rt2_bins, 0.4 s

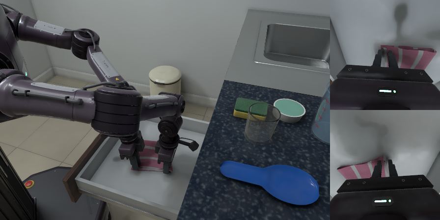R 492 -260 602, -8 -3 -100, -64 -77 7, 18. L 396 -195 602, 6 -16 -99, 61 79 -9, 18. Camera 250 -787 1348, 32 71 -63, 91 -42 -1

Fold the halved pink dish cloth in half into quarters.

0 118 119 130 128 128 128 212 119 118 130 128 128 128 214
